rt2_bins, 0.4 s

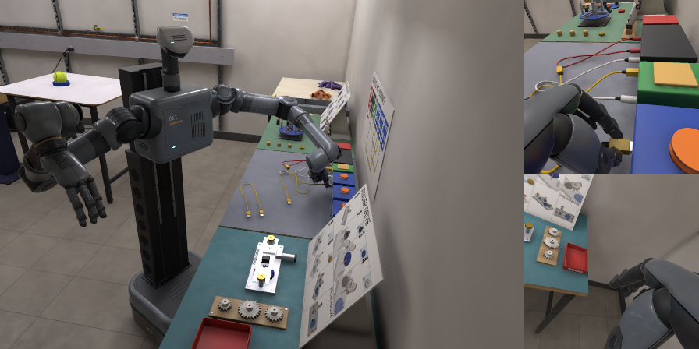R 368 -527 316, 0 0 -100, 100 0 0, 96, tips 17 -13 122, 29 106 123, 6 107 125, -18 107 121. L 517 419 48, 33 38 -86, 84 -53 8, 0, tips 14 -38 122, 25 -60 125, 6 -45 63, -14 -43 56. Base. Camera 1127 -828 789, -54 70 -46, 78 63 4

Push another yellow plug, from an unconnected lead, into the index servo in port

0 128 128 128 128 128 128 0 128 128 128 128 128 128 128 128 128 128 128 128 131 130 128 128 128 129 255 129 128 129 128 128 128 128 128 128 128 128 128 128 128 128
